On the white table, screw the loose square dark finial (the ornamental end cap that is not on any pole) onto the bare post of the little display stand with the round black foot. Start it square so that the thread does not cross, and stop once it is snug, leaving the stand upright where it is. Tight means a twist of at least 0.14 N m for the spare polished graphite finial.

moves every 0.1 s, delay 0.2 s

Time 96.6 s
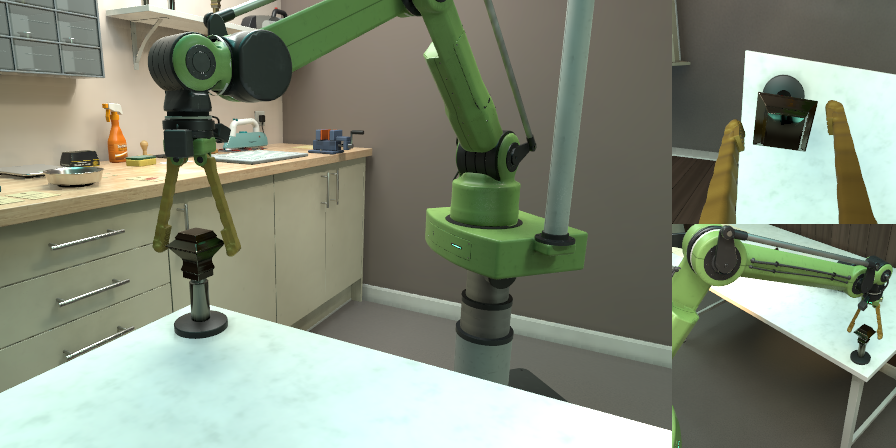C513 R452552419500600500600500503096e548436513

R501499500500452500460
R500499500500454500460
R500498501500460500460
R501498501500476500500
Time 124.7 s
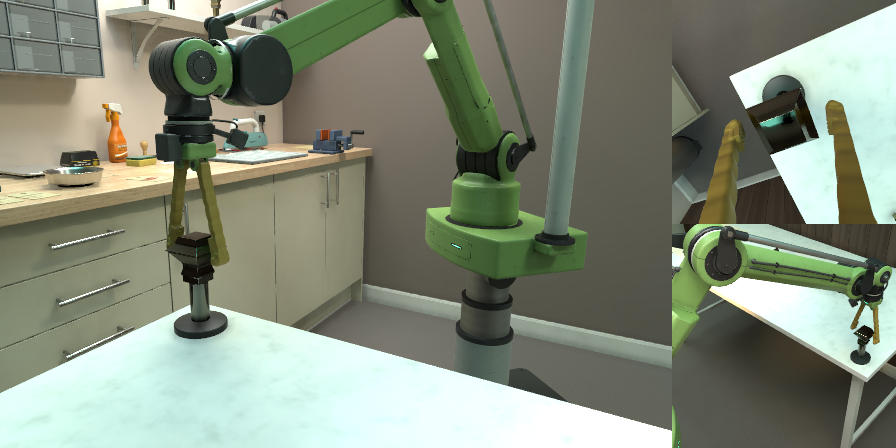C513 R452553418500600500587500452096e548437513

R501499500500451500500
R501499500500451500500
R501499500500451501500
R501499500500451501460
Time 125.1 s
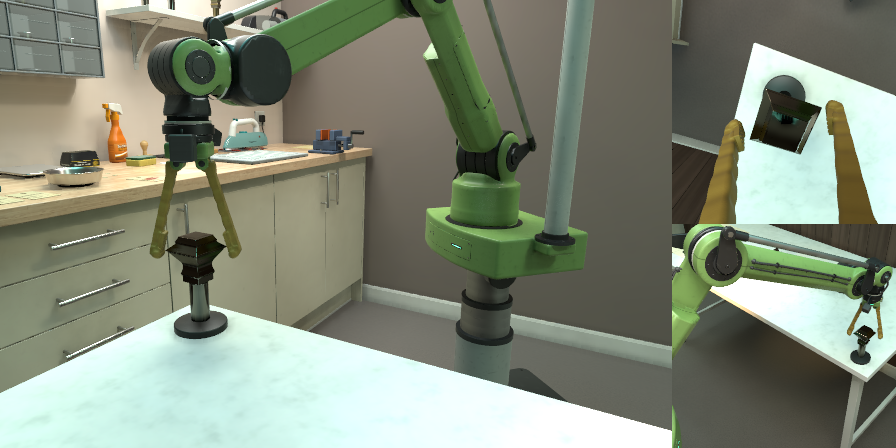C513 R452553418500600500598500522096e548437513

R501498500500454500460
R501499500500460500460
R501499501500476500460
R501498501500491500463
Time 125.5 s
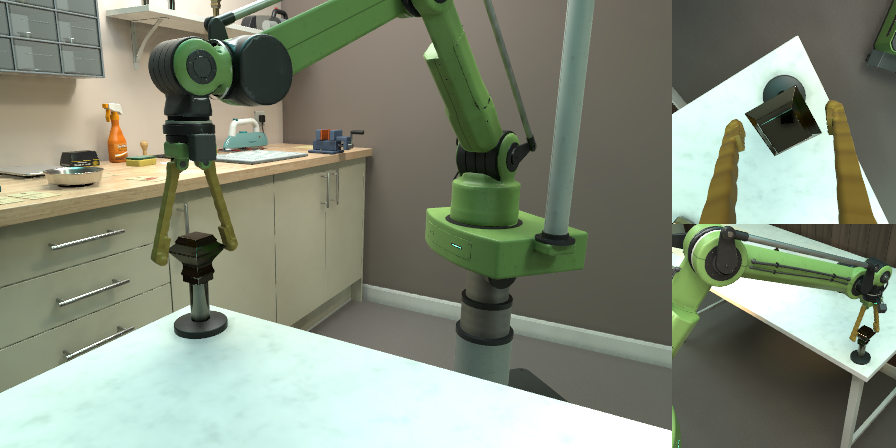C513 R452553418500600500562500579089e548437513

hold
R501499500500500500478
hold
hold
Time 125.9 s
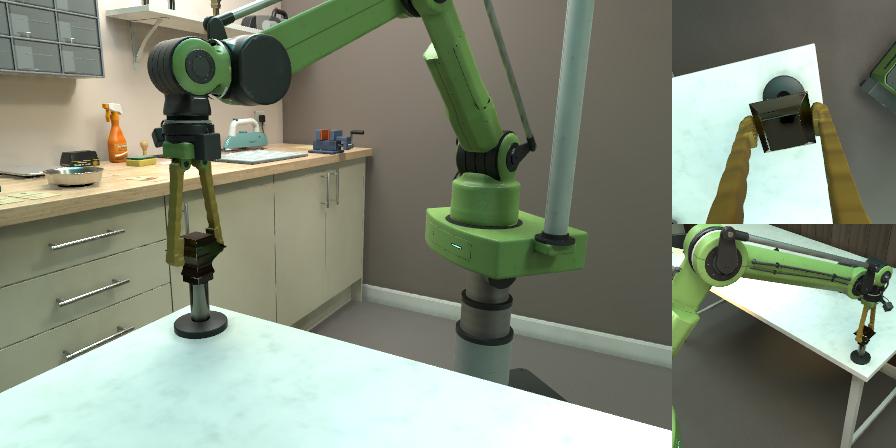C513 R452553419500600500549500587062e548437513

hold
hold
hold
R501500500500517500500
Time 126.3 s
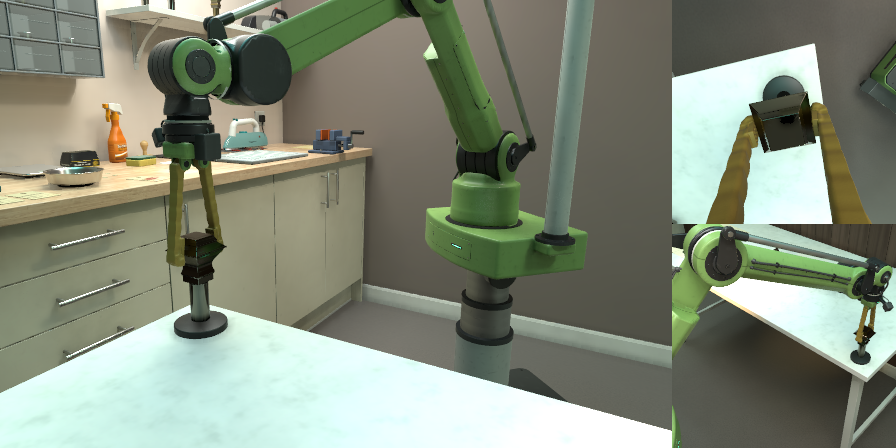C513 R452553419500600500549500587061e548437513

R501500500500534500500
R501500500500544500500
R501501500500548500500
R501501500500549500500
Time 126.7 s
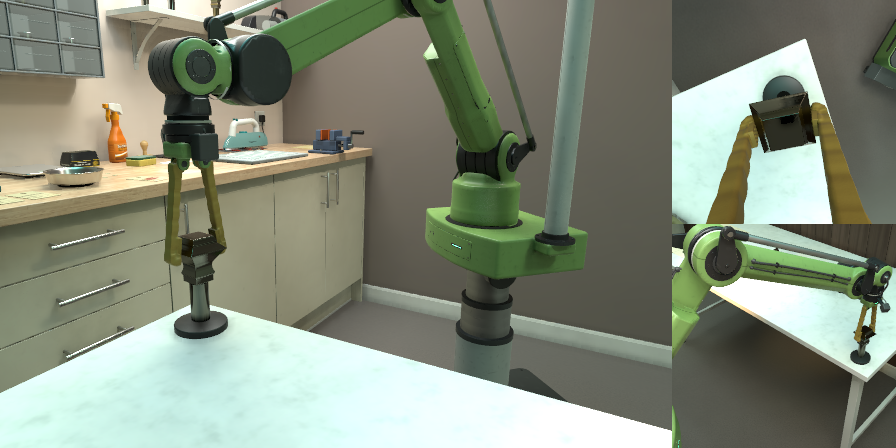C513 R452553419500600500579500561061e548437513

R501502500500549500500
R501502499500550500500
R501502499500550500500
R501503499500550500500
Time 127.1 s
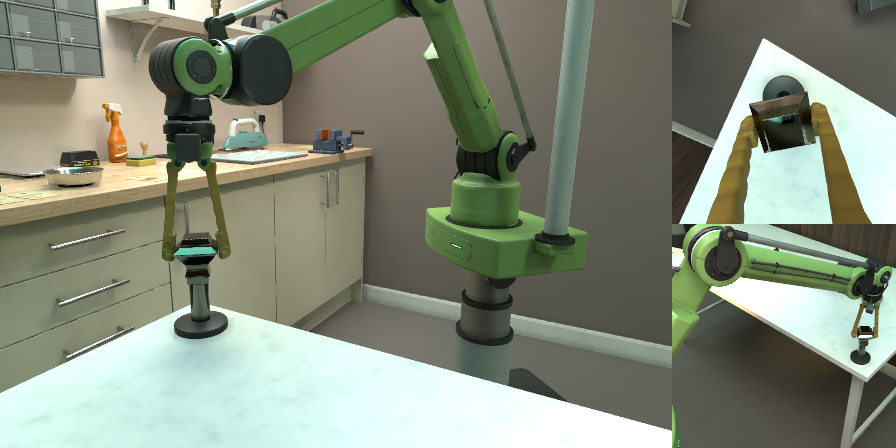C513 R452553419500600500600500503061e548437513

R501503499500550500500
R501503499500550500500
R501504499500550500500
R501504499500550500500
